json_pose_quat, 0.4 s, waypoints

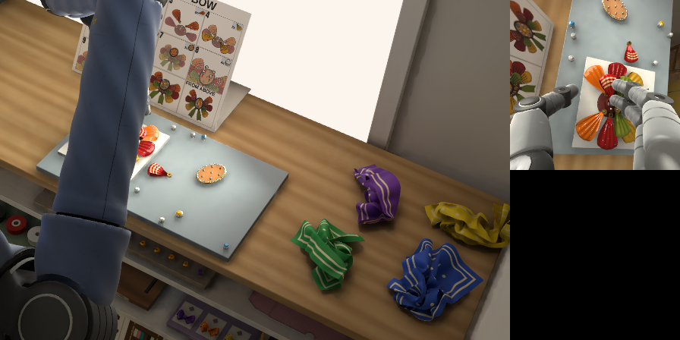R 730 76 70, -11 -45 -89, -98 -9 17, 57, tips 0 -41 177, 15 39 179, -15 39 178. Camera -436 -730 1416, 63 27 -73, 47 -88 8
{"arm": {"position": [0.730, 0.076, 0.070], "rotation": [0.211, 0.730, -0.641, 0.110], "gripper": 0.057, "thumb": [0.000, -0.041, 0.177], "index": [0.015, 0.039, 0.179], "middle": [-0.015, 0.039, 0.178]}}

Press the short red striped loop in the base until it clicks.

{"arm": {"position": [0.731, 0.073, 0.078], "rotation": [0.198, 0.731, -0.644, 0.111], "thumb": [0.000, -0.040, 0.177], "index": [0.015, 0.038, 0.178]}}
